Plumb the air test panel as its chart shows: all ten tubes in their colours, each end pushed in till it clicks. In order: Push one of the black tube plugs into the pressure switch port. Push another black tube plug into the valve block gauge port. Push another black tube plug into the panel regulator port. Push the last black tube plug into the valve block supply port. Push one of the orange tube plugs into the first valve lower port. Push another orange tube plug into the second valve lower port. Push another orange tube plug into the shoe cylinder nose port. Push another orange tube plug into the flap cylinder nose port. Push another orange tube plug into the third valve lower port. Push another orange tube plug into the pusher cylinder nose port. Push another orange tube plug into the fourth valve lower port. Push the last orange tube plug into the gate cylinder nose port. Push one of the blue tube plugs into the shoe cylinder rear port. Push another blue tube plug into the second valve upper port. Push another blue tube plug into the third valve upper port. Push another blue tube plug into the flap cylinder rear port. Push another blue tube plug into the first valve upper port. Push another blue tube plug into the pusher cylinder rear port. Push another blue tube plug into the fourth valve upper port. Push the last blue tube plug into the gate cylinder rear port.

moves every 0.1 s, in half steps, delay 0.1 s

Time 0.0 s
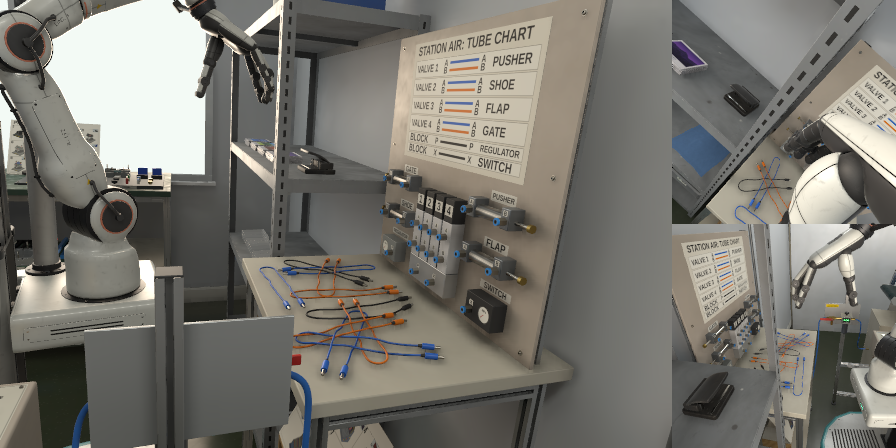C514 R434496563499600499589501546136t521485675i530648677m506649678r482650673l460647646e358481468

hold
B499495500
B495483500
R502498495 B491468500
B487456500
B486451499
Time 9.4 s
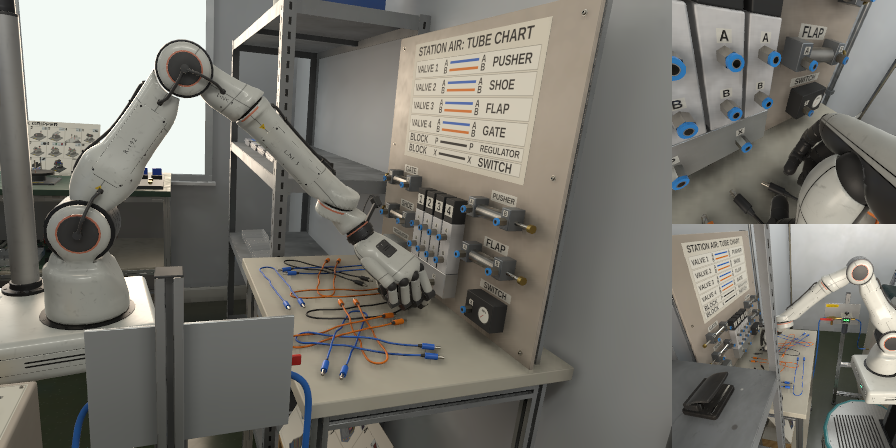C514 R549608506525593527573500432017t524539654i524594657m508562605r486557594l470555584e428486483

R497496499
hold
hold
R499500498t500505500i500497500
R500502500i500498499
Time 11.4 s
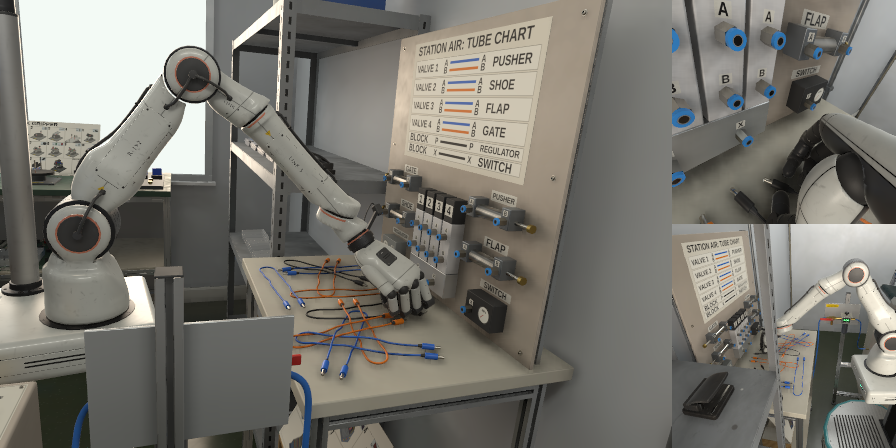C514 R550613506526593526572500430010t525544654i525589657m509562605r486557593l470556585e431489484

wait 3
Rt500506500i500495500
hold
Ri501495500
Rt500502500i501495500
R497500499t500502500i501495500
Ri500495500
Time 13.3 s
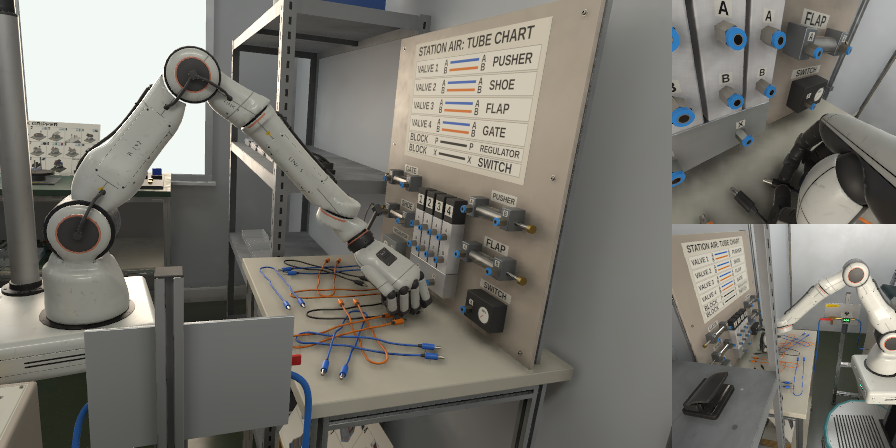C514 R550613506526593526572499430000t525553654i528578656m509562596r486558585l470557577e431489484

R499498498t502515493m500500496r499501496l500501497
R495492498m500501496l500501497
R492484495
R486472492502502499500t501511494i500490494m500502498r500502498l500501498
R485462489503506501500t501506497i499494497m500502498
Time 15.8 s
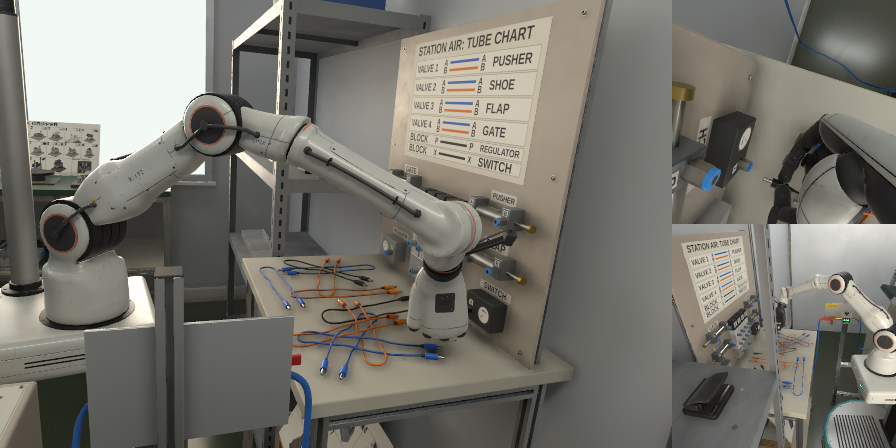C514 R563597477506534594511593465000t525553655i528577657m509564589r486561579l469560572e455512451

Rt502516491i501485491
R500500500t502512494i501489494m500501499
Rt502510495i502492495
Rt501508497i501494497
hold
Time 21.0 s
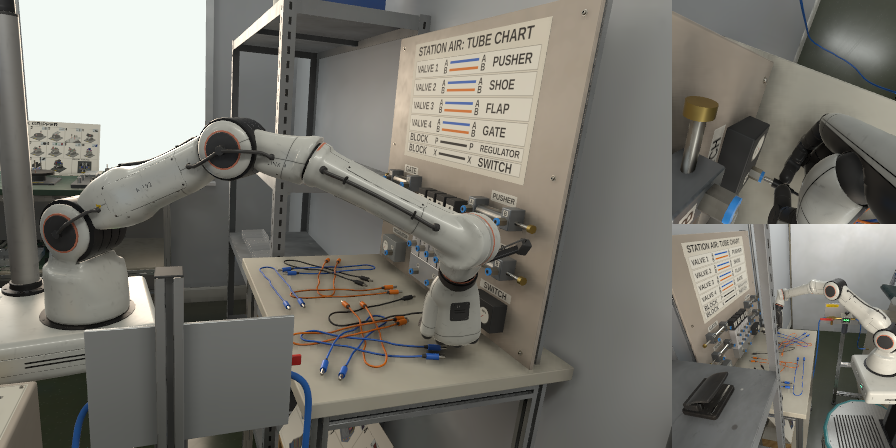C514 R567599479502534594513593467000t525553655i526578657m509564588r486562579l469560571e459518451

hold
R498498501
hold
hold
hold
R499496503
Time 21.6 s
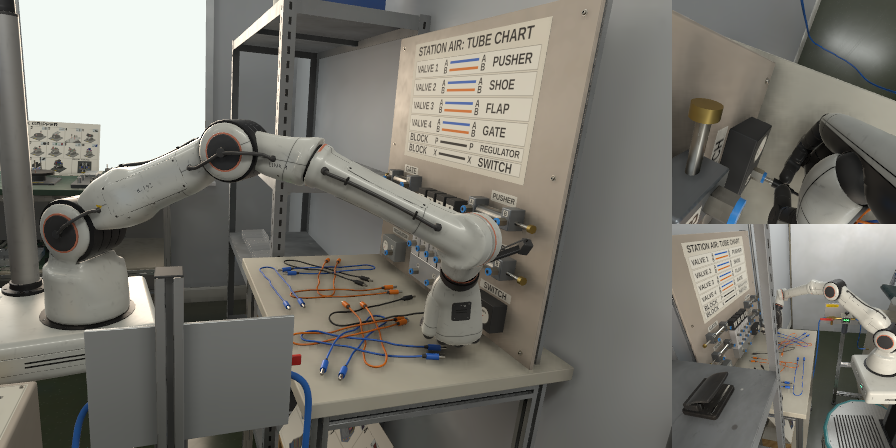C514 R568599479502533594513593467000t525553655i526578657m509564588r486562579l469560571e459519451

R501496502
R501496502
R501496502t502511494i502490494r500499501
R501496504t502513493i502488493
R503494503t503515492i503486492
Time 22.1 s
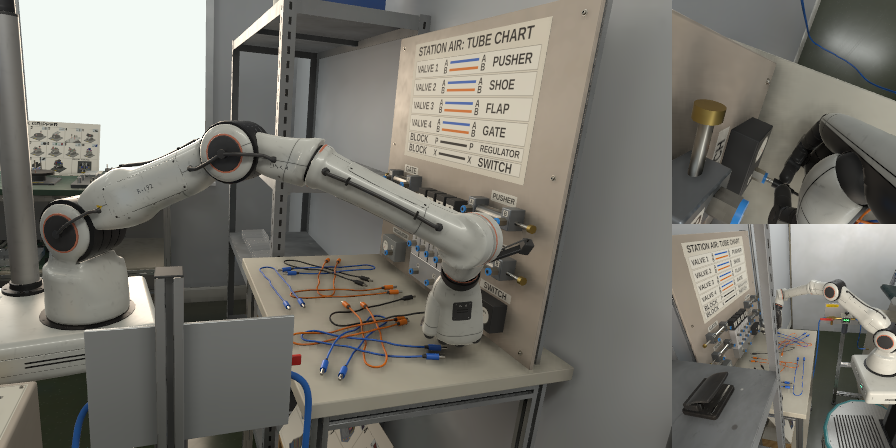C514 R568599479502534594513593466000t525553655i526578657m509564588r486561579l469560572e460519451

R504494505t503517491i503485491
R507492506t503519490i503483490
R509492507t504520489i504482489
R509492507t503519489
R512490508i501480488
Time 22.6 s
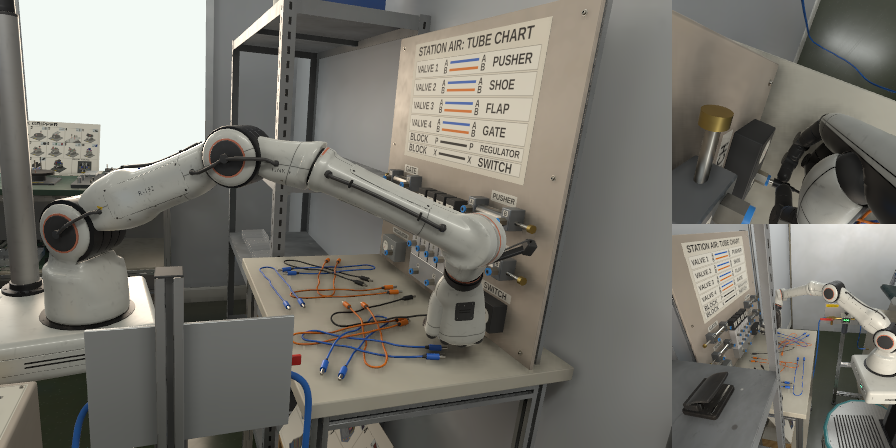C514 R570598479502534594512593466000t523554655i526579658m509565588r486561579l469560572e461522451

R510494509
R512494510
R512494510
hold
Rt504518490
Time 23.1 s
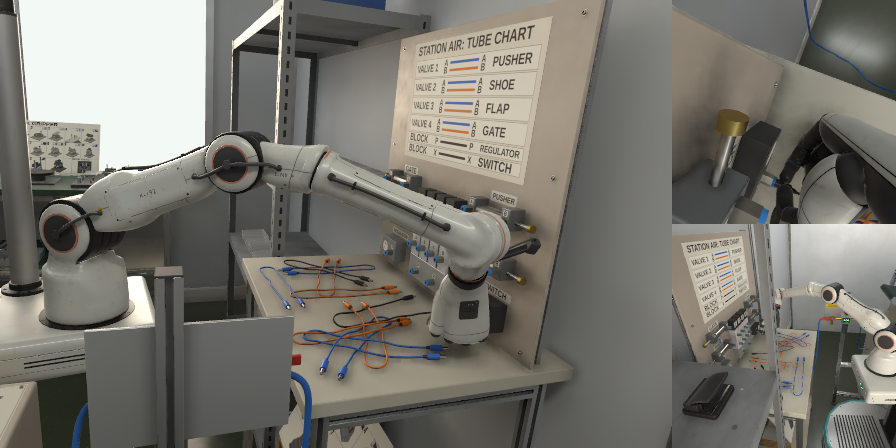C514 R571598480502534594512593466000t522554654i526579657m509565588r486561579l469560572e462524452

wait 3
R502494506
R498494505
R493494503499498498500
R490496502
hold
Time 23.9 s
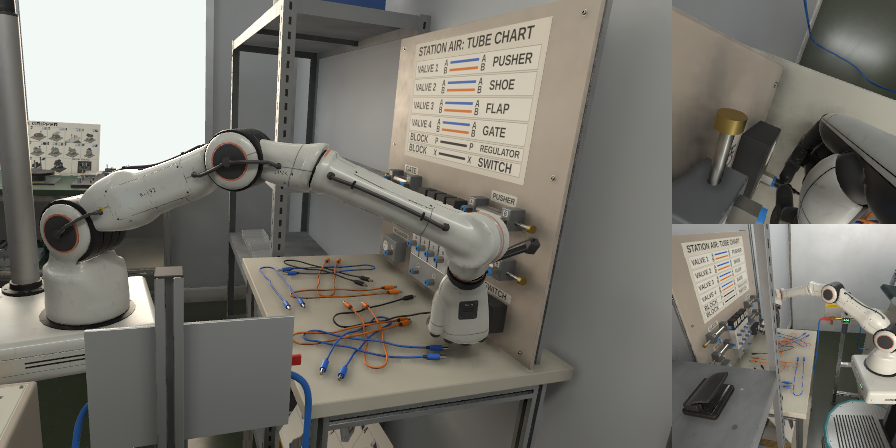C514 R571598480502534594513593466000t523554655i526579657m509565588r486561579l469560572e461522452

hold
Rt502514492i503485491
R494496502t501505498i501495498
R497496503t500499500i500501500
Rt500499500
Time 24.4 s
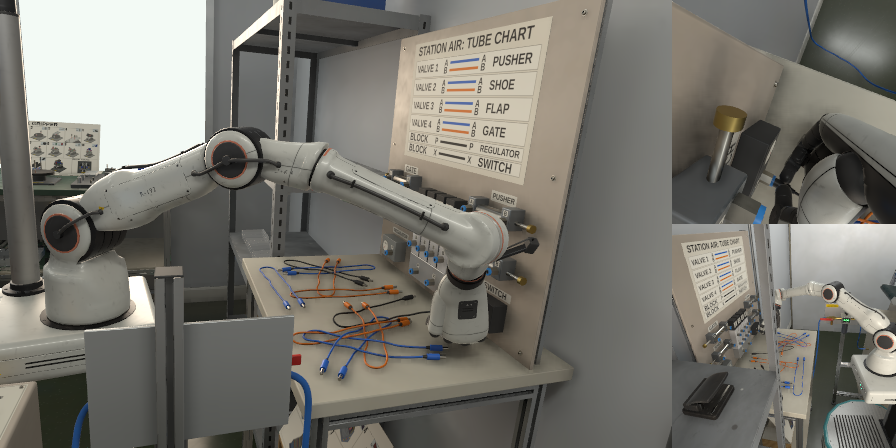C514 R571598480502534594513593466000t524554655i526579658m509565588r486561579l469560572e461522452

Rt500498500i500502500
R499498503t500497500i500502500
R495494498t500494500i499506500m500499503r500499502l500499502
R489490489t500492500i498510499m500498509r500500505l501496504
R483480477497500499500i499507499m500497510r500498505l500499505
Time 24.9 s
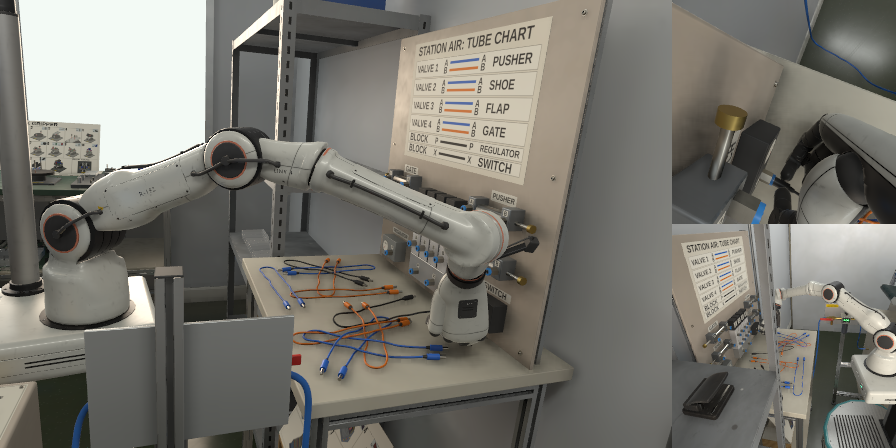C514 R570597479502534594513593466007t524547655i525587657m509563593r486560582l469558574e461521451

R479466474493498498500t501497500i500503499m500499510r500497509l501497505
R477442485486498497500i500499500m500500507l501499507
R479422502477496496500m500500503r500499507l501499506
R483408524469496492500i500499500m500500503r500500503
R486404542465496492500r500500502l501500502
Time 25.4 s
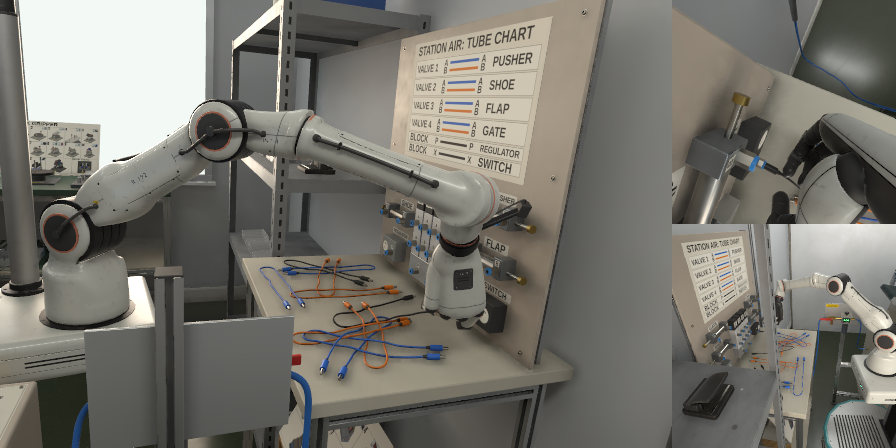C514 R565582476502548588518586452010t525544655i525590657m509561603r486557593l469556583e452507455

R484420560457496493500
R480450565453494494500
R472500566454490498500l500500501
R465546560456490502500t500497500i500502500
R464564563457488499500t499495500i499504500
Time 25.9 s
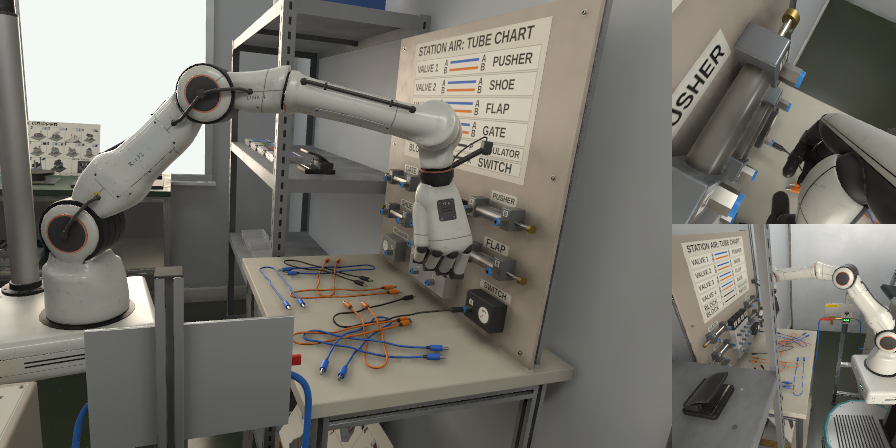C514 R559578491500579561525559423011t525543655i525590657m509562605r486557593l470555585e443496471

R463558572457486495500
R462542581459488488500t500498500
R466528586462488478500
R467526577464488473500
R471534565470488473500
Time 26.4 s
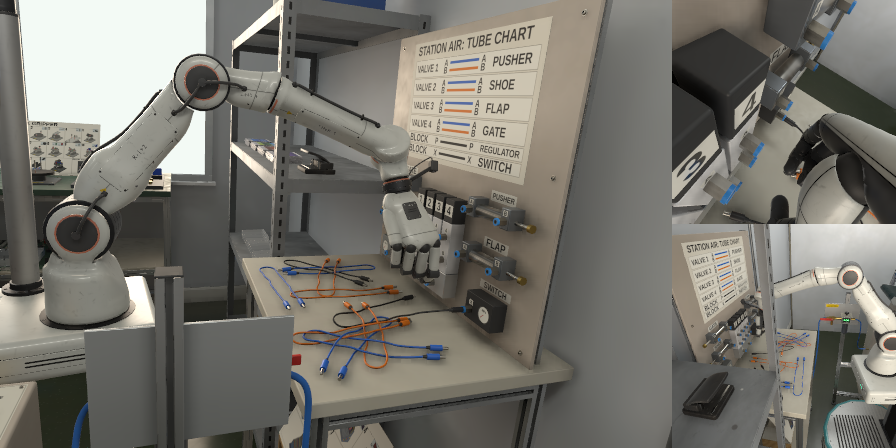C514 R551589508506595531539527412017t524539655i524594657m509562605r486557593l470555585e436492483

R481550557475486473500
R490562551481486477500
R500560540490490485500
R509552524495494491500
R513536512
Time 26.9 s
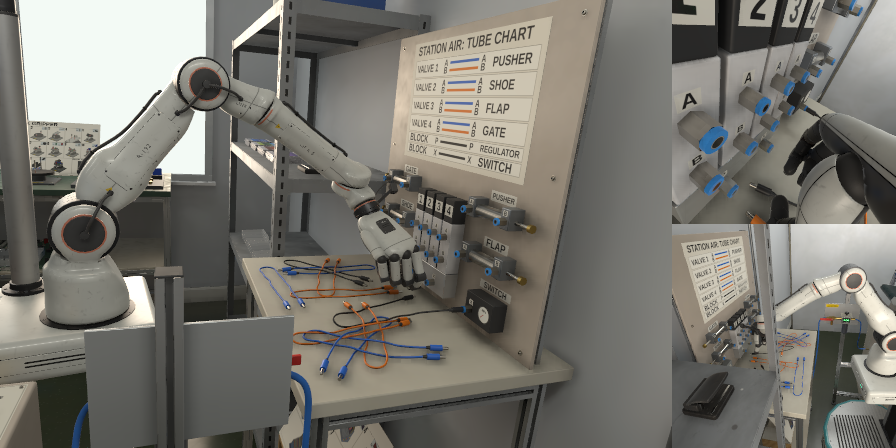C514 R550605520523596514552500415017t524539655i524594657m509562605r486557593l470555585e434493495

R510524505
R504510500
hold
hold
hold
hold
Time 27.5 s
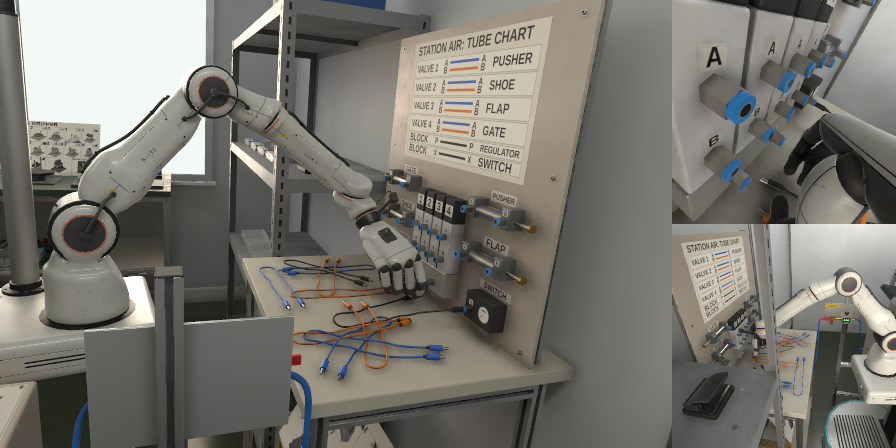C514 R551609521523596515552500415017t524539655i524594657m509562605r486557593l470555585e436495496

R499498498
R501498497
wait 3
R499500498499500498500t500502499i500499499
R500502496t501506498i501495498m500500499r500500499l500500499
R503504497t500503500i500497500m500500501r500500501l501500500
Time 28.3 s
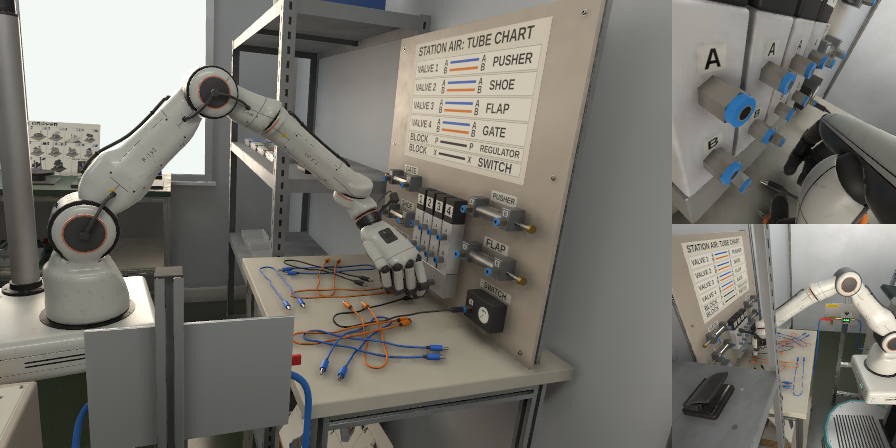C514 R552609521524596514552500415015t524541654i524593656m509562605r486557593l470555585e436496496

R505504496t500503499i500497499m499500500r499500500
R503504497t500508497i501492496m500500497r500501497l500501497
R503504497t500501501i500499501m500500501r500500501l499500500
R503504497t500501500i500496500m500501500r500500499l500500499
R501504497t499496502i499503502m500501502r500500502l501499502
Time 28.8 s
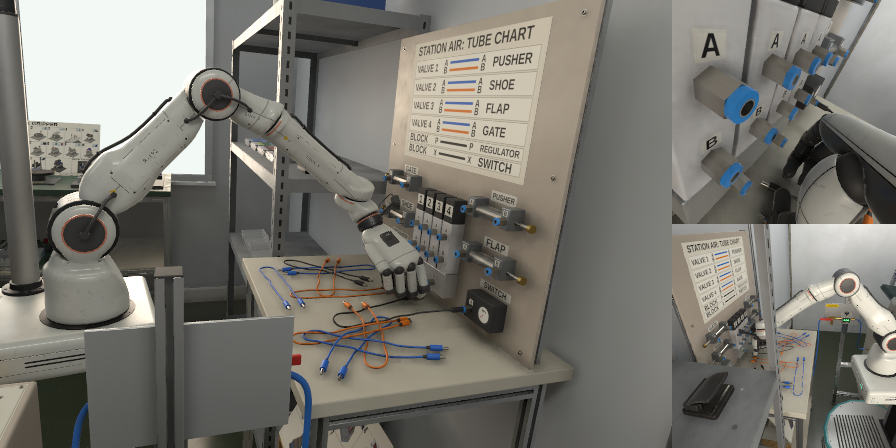C514 R553611520524596514552500415006t525547653i525587656m509561604r486557593l469556583e437497496

R499502496t500498501r500500501l501500501
R502500493
R503498490
R505498490
R505500490
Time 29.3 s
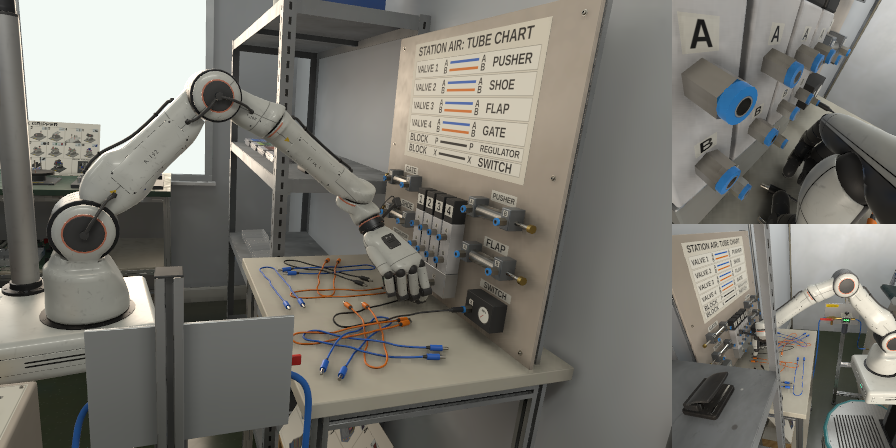C514 R554611519524596514553500415010t524545654i525589656m509562605r486557594l470556585e438497495

R505500490
R505500490
R505500490
R503502492
R503500492
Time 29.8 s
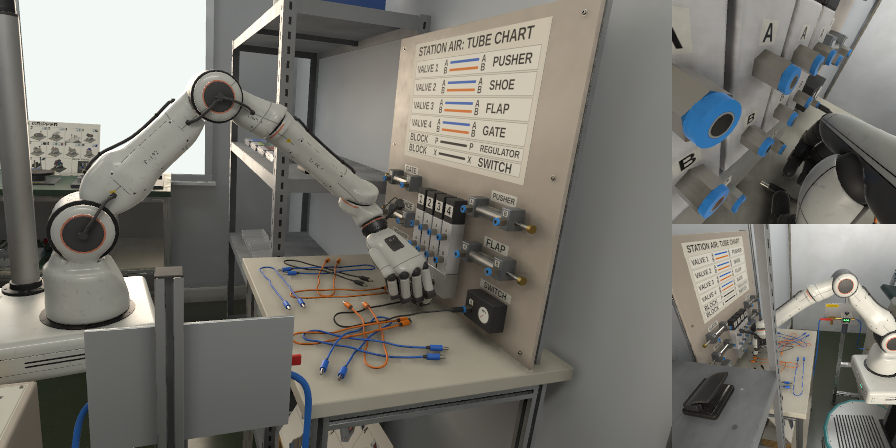C514 R556612516524596514552500415010t524545654i525589656m509562605r486557594l470556585e439498495

R503502492
R500506496
R499508498
R497508499
R497512499
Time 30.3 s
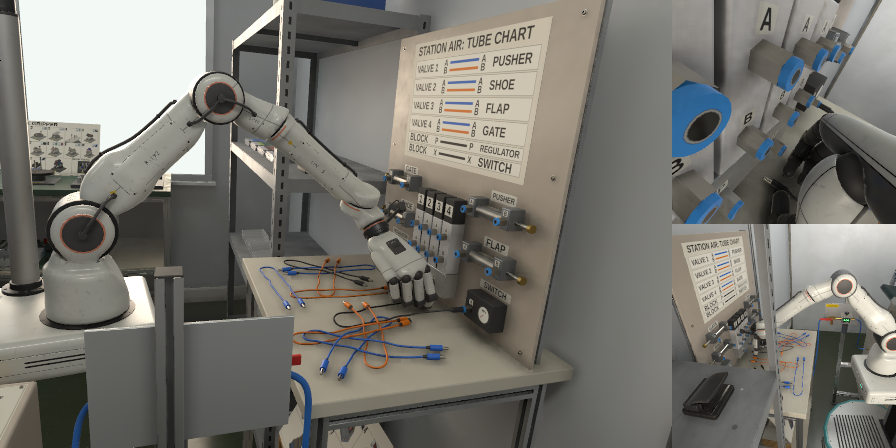C514 R556613516524596514553500415010t525545654i525589656m509562605r486557594l470556585e440498494

R499498498
Ri500500501
Rt499499501
hold
hold
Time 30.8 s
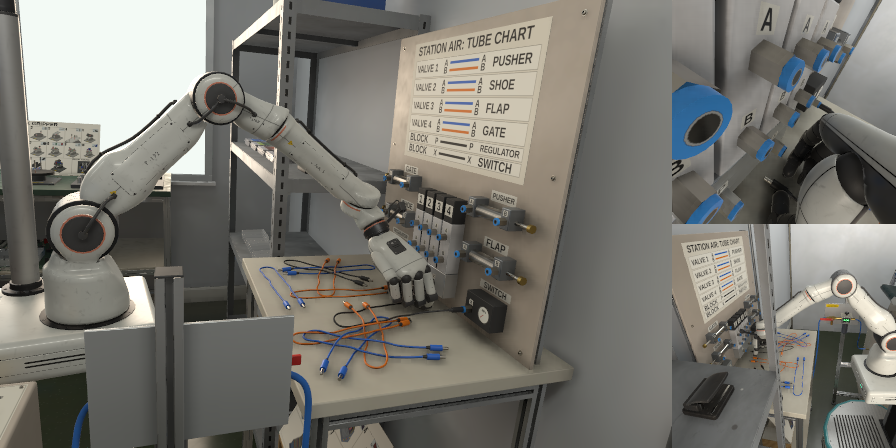C514 R557613515524596514552500415010t525545654i525589657m509562605r486557594l470556585e440498494

hold
R497500499t500505500i501495500
hold
Ri500495500
Rt500502500i500495500
R497502499i500495500
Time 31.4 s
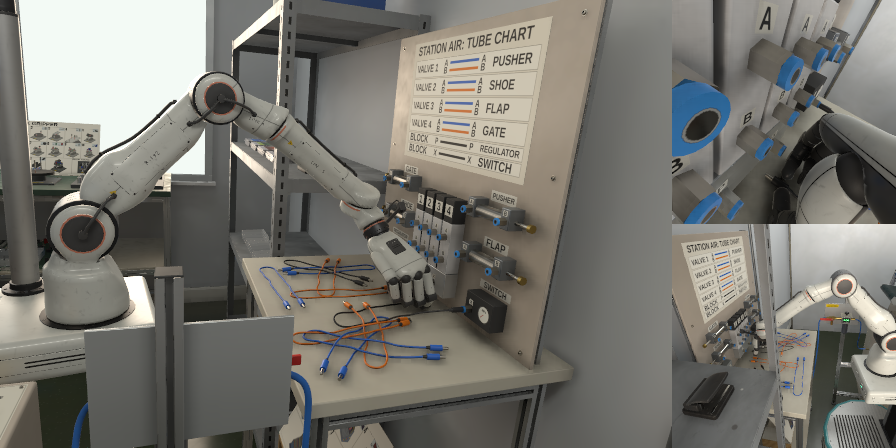C514 R556613515524596514552500415003t525549654i526584657m509562605r486557594l470556585e440498494

Rt500502500i501495500
R499502498500498500500t499503500i500500501
Rt500503499i501496498m500500499r500500499l500500499
Rt501509496i502491495m500500495r500500496l500500496
Rt502513493i503486492l501500496
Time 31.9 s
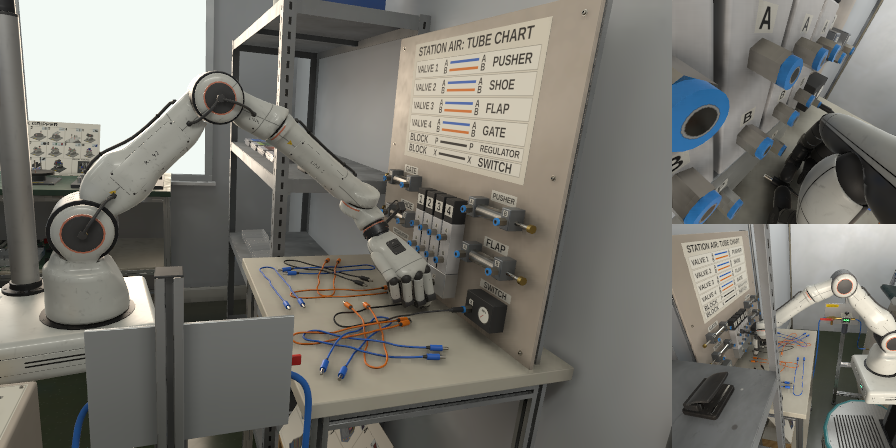C514 R556613515524596514553500415000t525552654i526579656m509562604r486557593l470556584e440498494

R497500499i502488493m500500495r500500496l501501496
Rt501514494i501487493m500500496r500500496l501501496
Rt501512495i500488494m500500496r500500496
Rt501509497i501491496m500500496r500501496l500501497
Rt502511496i502489495m500500496r500501496l500501497
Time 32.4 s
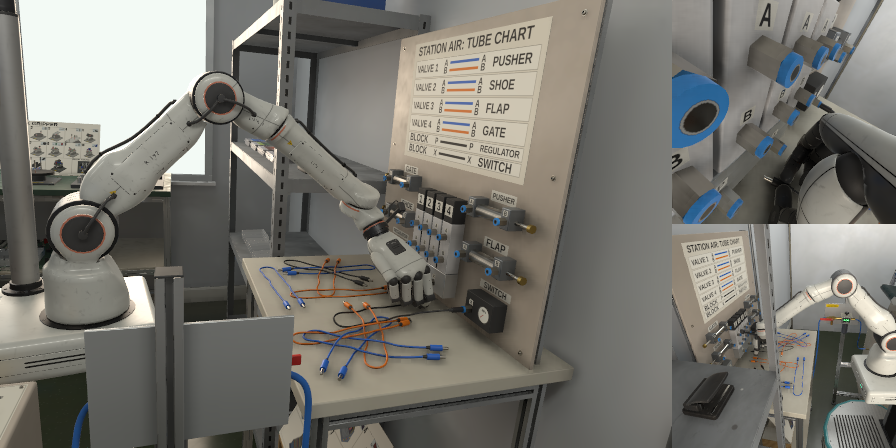C514 R556613515523596514553500415000t524553653i526578655m509562597r486557587l470557578e440498494

R497496499t503514494i503487493m500500496r500501496l500501497
R492490497m500500496r499501496l500501497
R486480490503502501500i502487493m500501497r499501497
R477470485505504502500t502509497i500491496m500501497r499502498l500501498
R468464478509508507500t502506498i500494497m500502498r500502498l500501499
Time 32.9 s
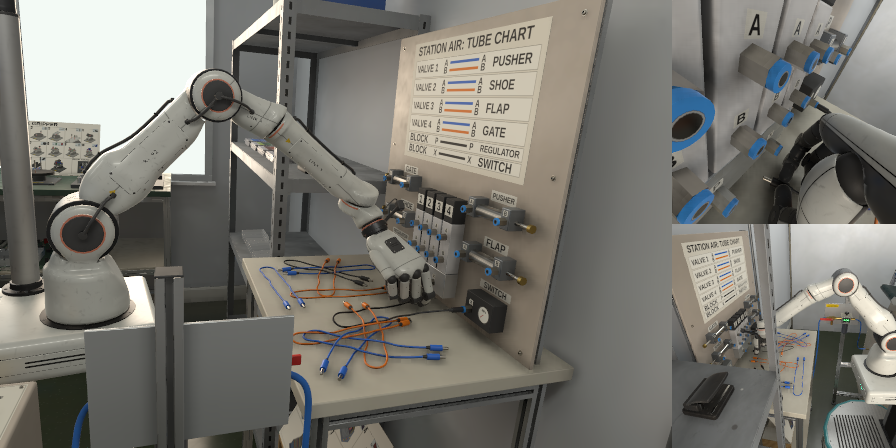C514 R555612515523596515553500415000t525553654i528578656m509563590r486558581l469558573e438496493

R459462471516512513500t502507497i501493497m500501499r500502499
R454464468524514519500t502509496i502491496
R453464471535516523500t502511495i502490495
R461460483541518523500t502512494i502489493
R478452498544516520500t502514493i502487492
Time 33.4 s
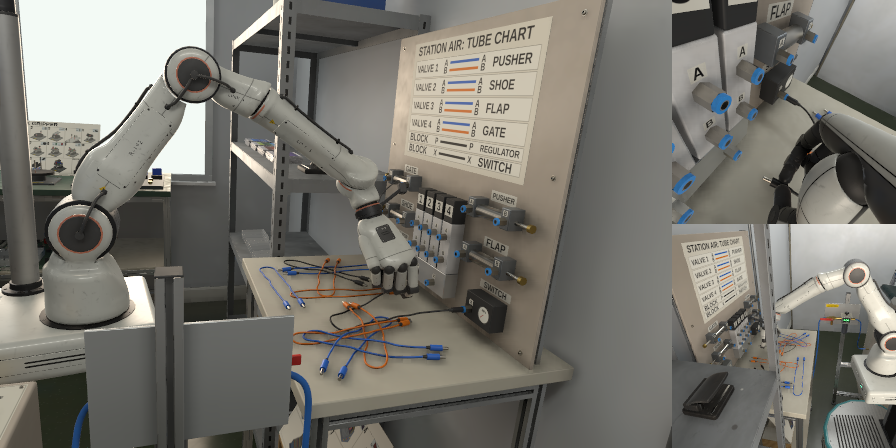C514 R543602509514594531541523412000t525553654i527577657m509564588r486561579l469560572e429488485

R503460507537514512500t502515492i502486491
R531484508521508505500
R543508507507504502500
R540520510i503486492
R530522510
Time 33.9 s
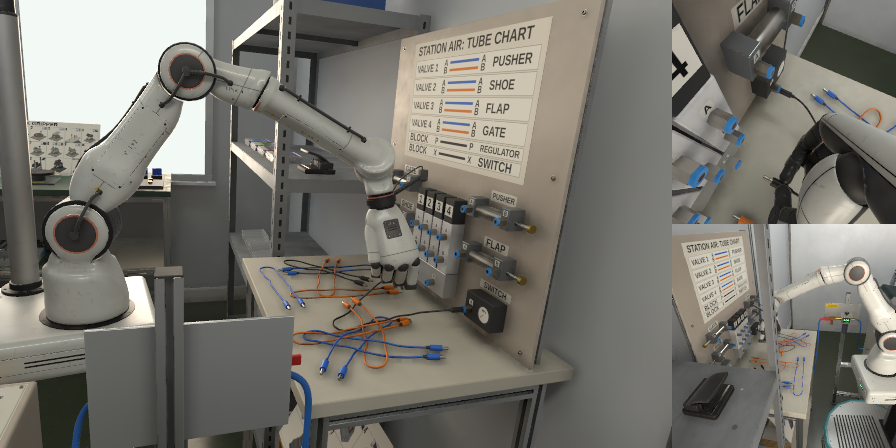C514 R547596511511585552528548417000t525553654i526577657m509564588r486561579l469560572e434490481

R519516506
R510508503
Rt503514493i502487492
Rt502509495i501491495r499501499
Rt501506497i500494497
